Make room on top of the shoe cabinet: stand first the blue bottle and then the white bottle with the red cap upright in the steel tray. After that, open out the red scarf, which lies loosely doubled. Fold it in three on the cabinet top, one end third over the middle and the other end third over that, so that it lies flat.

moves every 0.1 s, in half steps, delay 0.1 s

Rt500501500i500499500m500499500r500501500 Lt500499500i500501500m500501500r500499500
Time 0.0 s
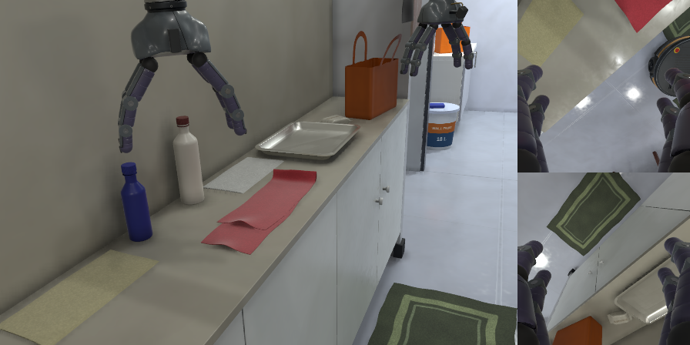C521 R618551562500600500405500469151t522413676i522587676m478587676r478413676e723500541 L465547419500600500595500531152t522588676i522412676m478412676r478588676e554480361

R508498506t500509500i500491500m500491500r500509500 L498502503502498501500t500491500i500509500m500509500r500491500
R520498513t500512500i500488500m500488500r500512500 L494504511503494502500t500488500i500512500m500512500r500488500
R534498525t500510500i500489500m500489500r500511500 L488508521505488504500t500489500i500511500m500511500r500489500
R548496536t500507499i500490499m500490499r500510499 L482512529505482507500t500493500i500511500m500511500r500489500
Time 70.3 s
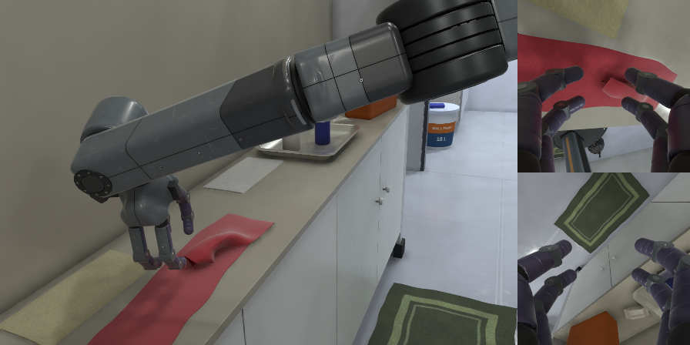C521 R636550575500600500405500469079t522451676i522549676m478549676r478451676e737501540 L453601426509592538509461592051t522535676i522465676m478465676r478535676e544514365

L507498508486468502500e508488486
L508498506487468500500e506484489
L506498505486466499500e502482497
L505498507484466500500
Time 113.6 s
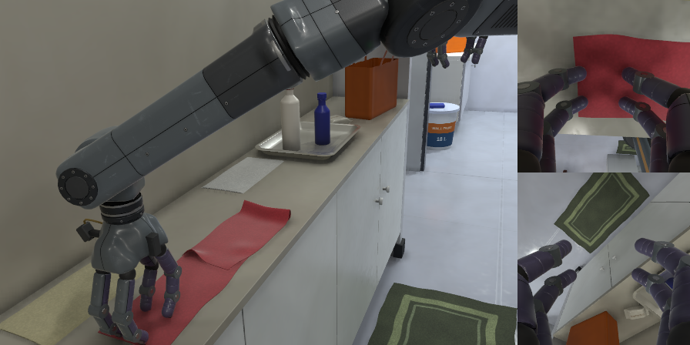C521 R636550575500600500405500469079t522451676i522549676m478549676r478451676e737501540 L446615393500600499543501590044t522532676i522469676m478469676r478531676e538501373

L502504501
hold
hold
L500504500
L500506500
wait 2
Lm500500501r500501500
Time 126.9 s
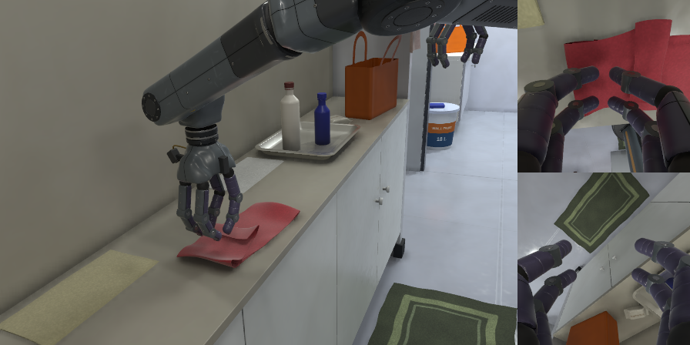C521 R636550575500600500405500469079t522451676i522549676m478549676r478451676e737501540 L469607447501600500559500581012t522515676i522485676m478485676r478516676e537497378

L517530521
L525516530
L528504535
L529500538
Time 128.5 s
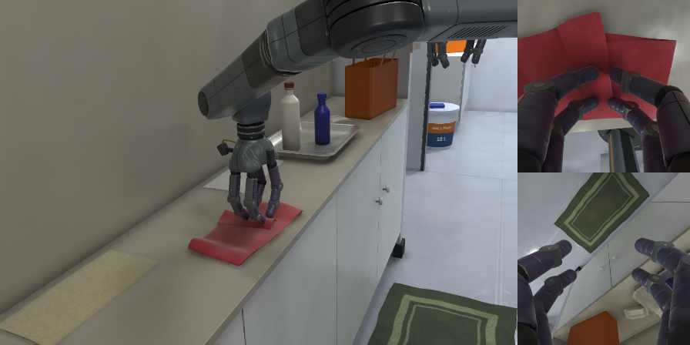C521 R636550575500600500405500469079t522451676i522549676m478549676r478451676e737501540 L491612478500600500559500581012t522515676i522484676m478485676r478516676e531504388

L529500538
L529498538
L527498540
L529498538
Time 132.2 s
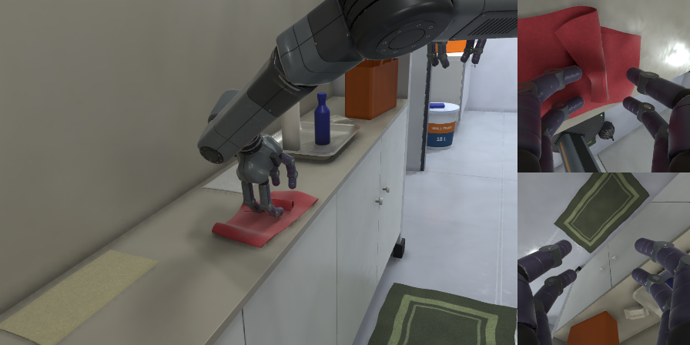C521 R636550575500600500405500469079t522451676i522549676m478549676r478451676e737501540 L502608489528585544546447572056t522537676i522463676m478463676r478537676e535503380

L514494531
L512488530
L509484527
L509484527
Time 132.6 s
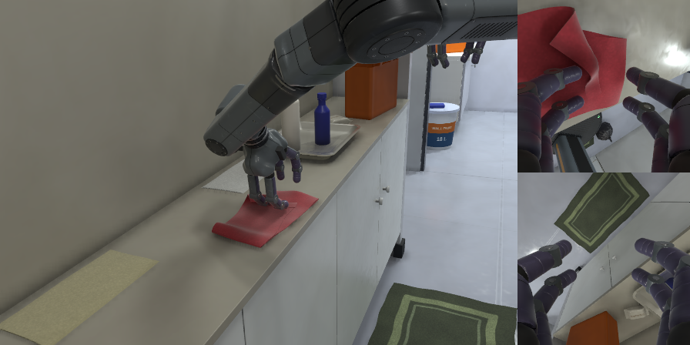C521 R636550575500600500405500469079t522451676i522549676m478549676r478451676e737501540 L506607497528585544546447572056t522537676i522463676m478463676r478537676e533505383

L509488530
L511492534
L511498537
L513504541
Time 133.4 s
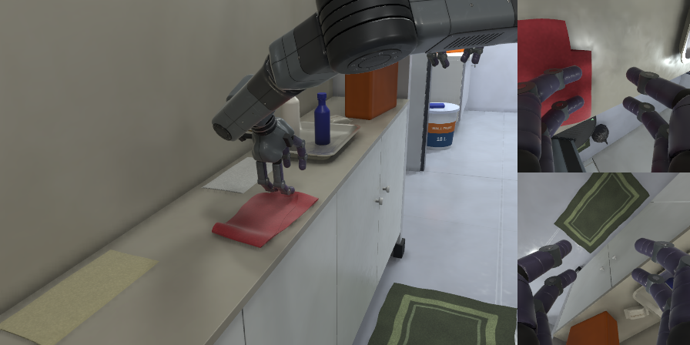C521 R636550575500600500405500469079t522451676i522549676m478549676r478451676e737501540 L511605512529585544546447572056t522537676i522463676m478463676r478537676e530510392

L514484537
L514462531t500496500i500505500m500504500r500496500
L514438524t500495500i500506500m500505500r500495500
L515422520t500495500m500505500r500495500
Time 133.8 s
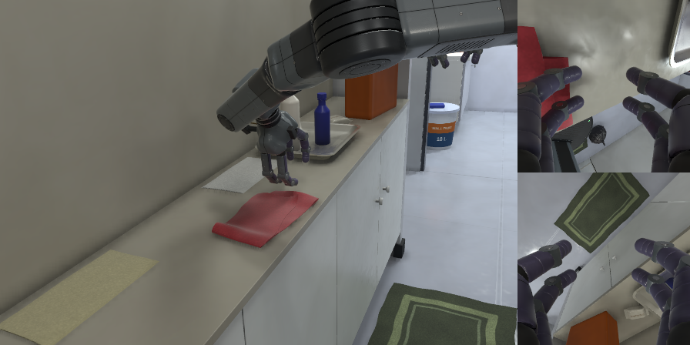C521 R636550575500600500405500469079t522451676i522549676m478549676r478451676e737501540 L513603520529585544546447572056t522537676i522463676m478463676r478537676e529512396

L517424511t500494499i500510498m500509498r500490498
L515434504t500499500i500501500m500501500r500499500
L512452502
L507466501r500503501
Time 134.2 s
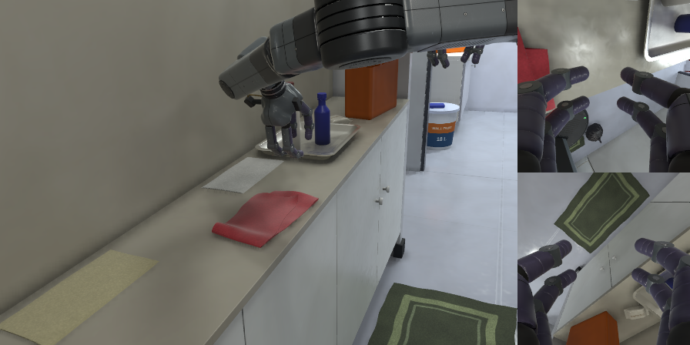C521 R636550575500600500405500469079t522451676i522549676m478549676r478451676e737501540 L517586523528585544546447572039t522530675i522472675m478471675r478529675e529509394

L504484501i500498500
hold
L500500500
hold
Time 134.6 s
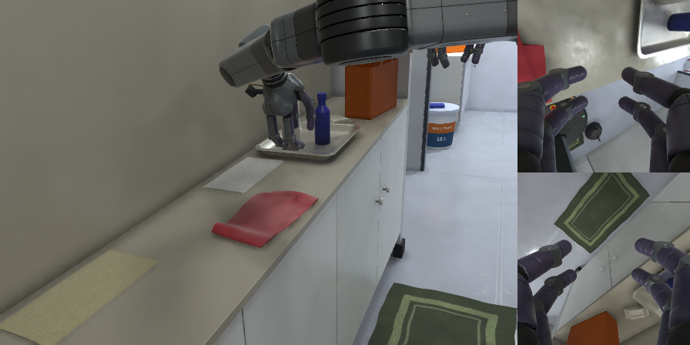C521 R636550575500600500405500469079t522451676i522549676m478549676r478451676e737501540 L518582523528585544546447572044t522531676i522469676m478468676r478531676e530509393

Lt500505500i500496500m500496500r500504500
L500500497498496499500t500513500i500487500m500487500r500513500
L499502494497490500500t500520500i500480500m500480500r500520500
L498506493494484501500t500524500i500475500m500475500r500525500
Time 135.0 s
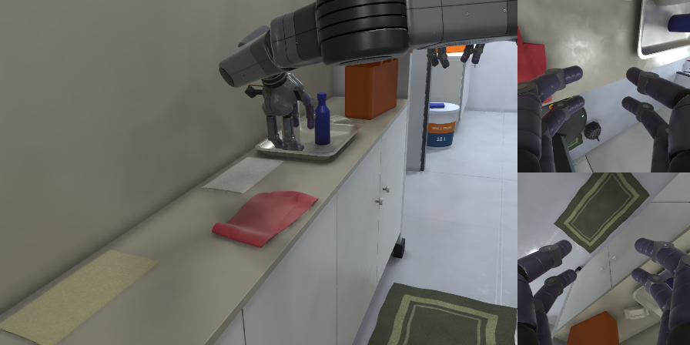C521 R636550575500600500405500469079t522451676i522549676m478549676r478451676e737501540 L518582523528585544544448573061t522541676i522461676m478461676r478539676e530509393

L496508492492480501500t500525500i500474500m500474500r500526500
L496510489489474501500t500520500i500478500m500478500r500523500
L494512488488468503500t500513499r500514499
L493512487488466503500t500506499
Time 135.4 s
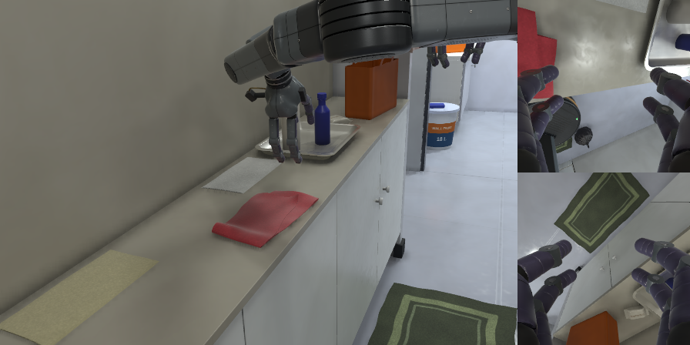C521 R636550575500600500405500469079t522451676i522549676m478549676r478451676e737501540 L517584521519589542530454583121t522570676i522430677m478430676r478570677e530508392

L496512486486468502500t500502500
L496512486486468502500
L494514488486466502500
L493514487486466502500
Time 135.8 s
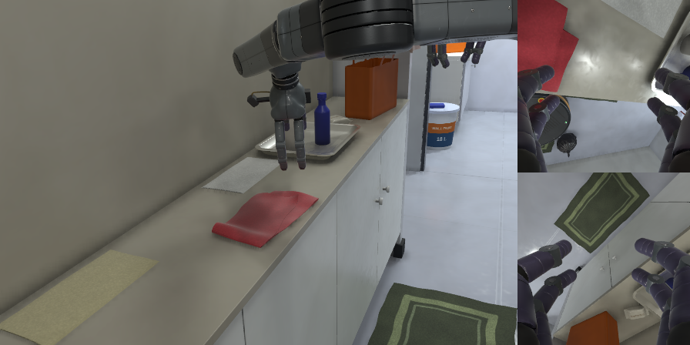C521 R636550575500600500405500469079t522451676i522549676m478549676r478451676e737501540 L515587517508593537508463592128t522574676i522427676m478427676r478574676e530507391

L494512488486468502500
L494512488488468503500
L493514487488466503500
L493512487486466502500
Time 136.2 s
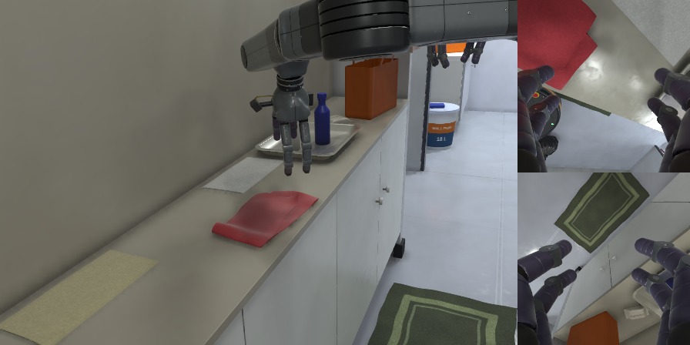C521 R636550575500600500405500469079t522451676i522549676m478549676r478451676e737501540 L513590514498596528484472595128t522574676i522427676m478427676r478574676e530508393

L494512488486466502500
L494514488486466502500
L493514487486468502500
L492514488486468502500
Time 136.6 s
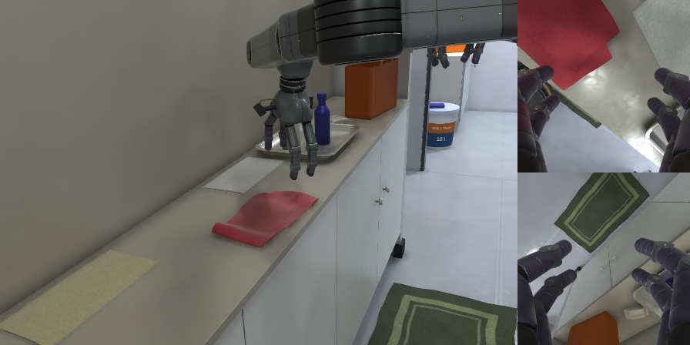C521 R636550575500600500405500469079t522451676i522549676m478549676r478451676e737501540 L511593511491598517460481590128t522574676i522427676m478427676r478574676e529509396

L492514488485466503500
L494514488485466503500
L494512488486468502500
L492514488486468502500
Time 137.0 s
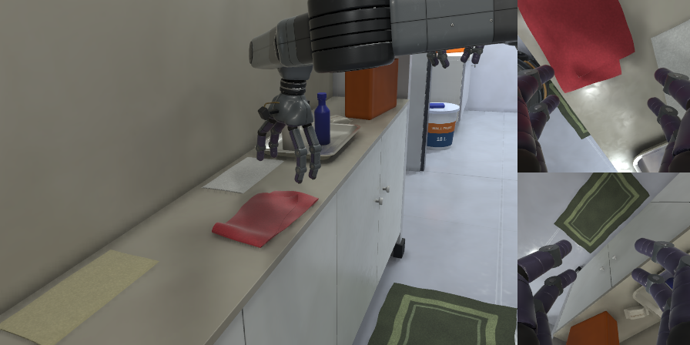C521 R636550575500600500405500469079t522451676i522549676m478549676r478451676e737501540 L509597508487599504438489578128t522574676i522427676m478427676r478574676e528512401

L492514488486466502500e495508529
L493514489486466502500e495506529
L493512489488468503500
L492514488488468503500
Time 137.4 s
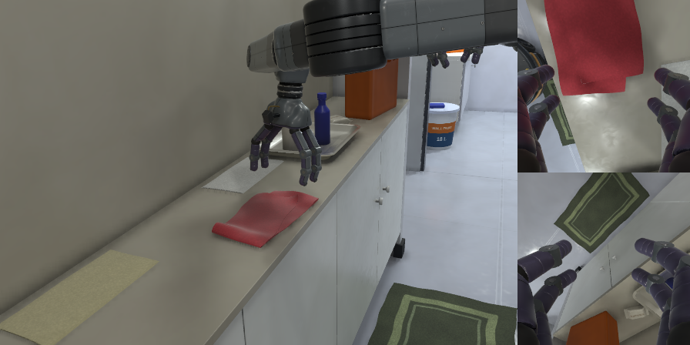C521 R636550575500600500405500469079t522451676i522549676m478549676r478451676e737501540 L507600505487599490420496560128t522574676i522427676m478427676r478574676e527514407

L492514488486468502500
L493512489489472501500
L493510492492478501500
L495506493494486501500
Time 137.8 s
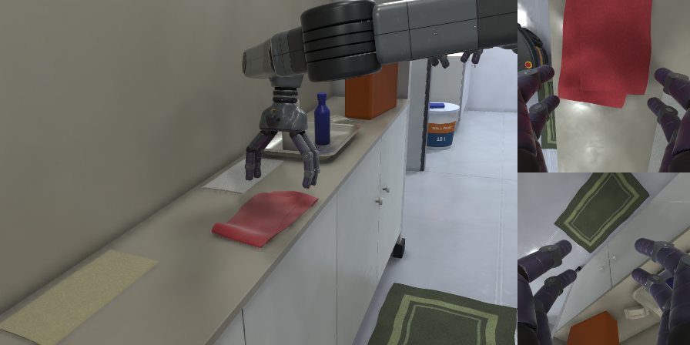C521 R636550575500600500405500469079t522451676i522549676m478549676r478451676e737501540 L505602502490597479409499541128t522574676i522427676m478427676r478574676e527517413

L498504496494490501500
hold
hold
hold
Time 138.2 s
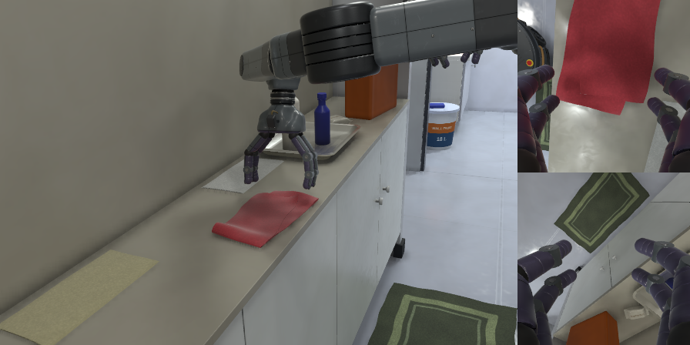C521 R636550575500600500405500469079t522451676i522549676m478549676r478451676e737501540 L505603501491596475406500535128t522574676i522427676m478427676r478574676e527518415

L500510500t500502500i500497499m500497499r500502500
L500520497
L500532497t500501500m500498500
L498536499i500499500
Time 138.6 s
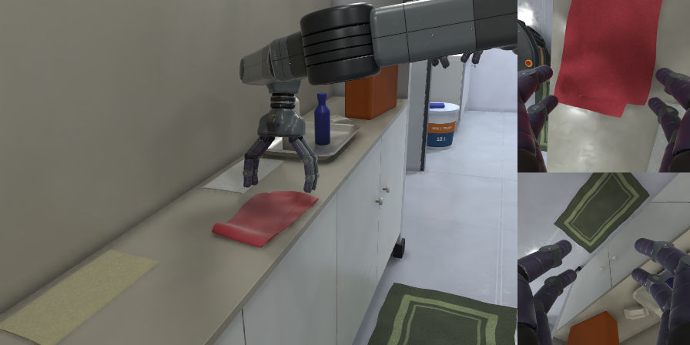C521 R636550575500600500405500469079t522451676i522549676m478549676r478451676e737501540 L505606501491596475406500535132t522576676i522425676m478425676r478575676e527518415

L498532499
L501522498
L501512498
hold
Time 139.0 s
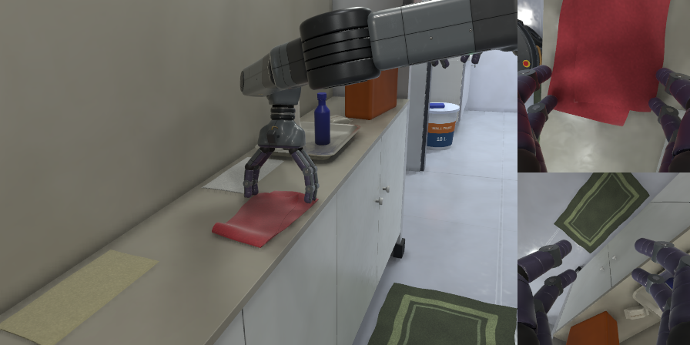C521 R636550575500600500405500469079t522451676i522549676m478549676r478451676e737501540 L505613501491596475406500535133t522576676i522424676m478424676r478575676e527520416

hold
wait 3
L500500500
L500502500
hold
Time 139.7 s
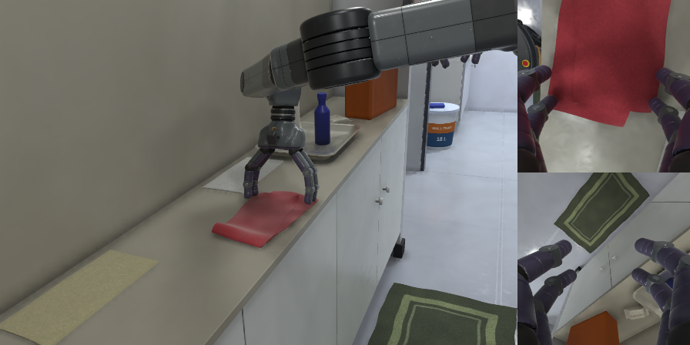C521 R636550575500600500405500469079t522451676i522549676m478549676r478451676e737501540 L505613501491596475406500535133t522576676i522424676m478424676r478575676e527520416

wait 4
L500500500
L500502500
hold
hold
L501502498
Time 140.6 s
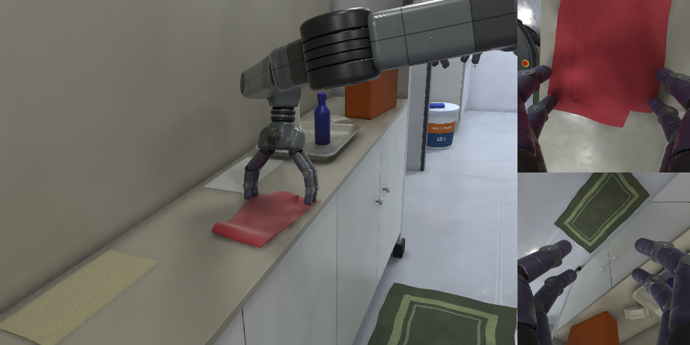C521 R636550575500600500405500469079t522451676i522549676m478549676r478451676e737501540 L504613501491596475406500535133t522576676i522424676m478424676r478575676e527520417

hold
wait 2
Lt500497500i500503500m500502500r500497500
L497500500t500488500i500511500m500511500r500488500
L493500502t500488500i500513500m500512500r500487500
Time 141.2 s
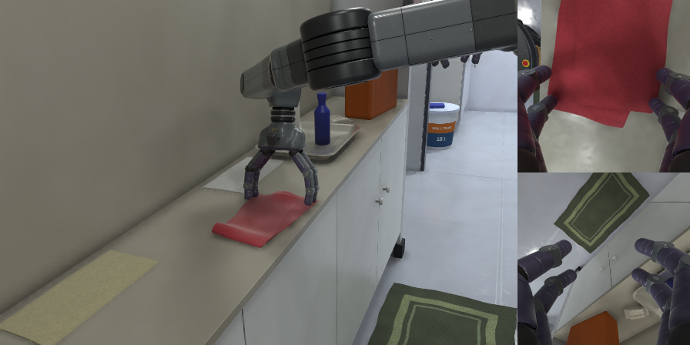C521 R636550575500600500405500469079t522451676i522549676m478549676r478451676e737501540 L505614501491596475406500535131t522575676i522425676m478425676r478575676e527520417

L492502504i500506500m500511500r500494500
L492502504t500496500i500505500r500495500
L492502504t500503501i500509501m500509501r500490501
L492502504t500491501i500526500m500524500r500474500
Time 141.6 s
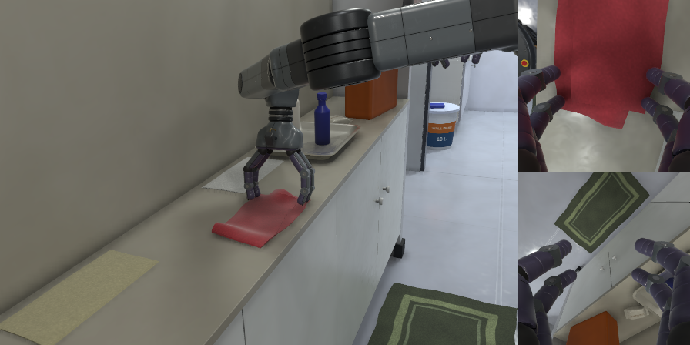C521 R636550575500600500405500469079t522451676i522549676m478549676r478451676e737501540 L503613501491596475406500535108t522563676i522436676m478436676r478564676e527521417

L492502504t500476499i500541495m500541495r500459495
L492504504t500499499i500492500m500495500r500507500
L492504504m500478500r500525500
L492502504m500469501r500534501
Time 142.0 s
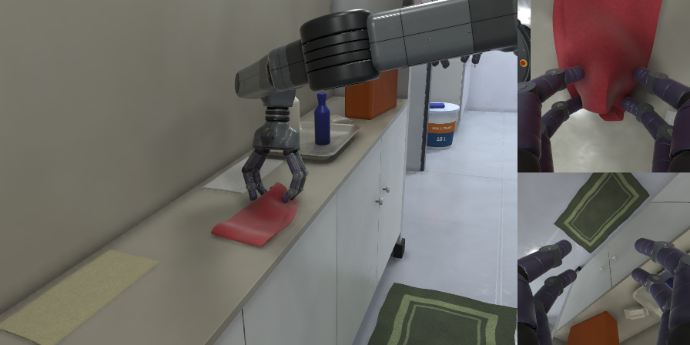C521 R636550575500600500405500469079t522451676i522549676m478549676r478451676e737501540 L501614502491597475406500535066t522549676i522464675m478463674r478536675e527521418

L492506501m500479499r500522498
L490504503i500497499m500488499r500513498
hold
Lm500499499r500497500
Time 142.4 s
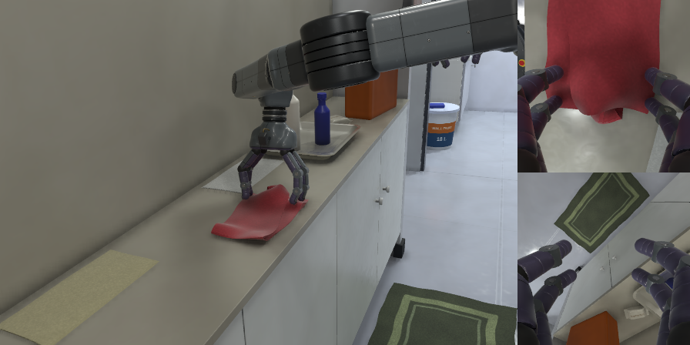C521 R636550575500600500405500469079t522451676i522549676m478549676r478451676e737501540 L499614503491597475406500535103t522561676i522439676m478430675r478571675e527521419

Lm500502500r500491501
Lm500504501r500489502
Lm500505501r500490502
L500500500m500506501r500491501
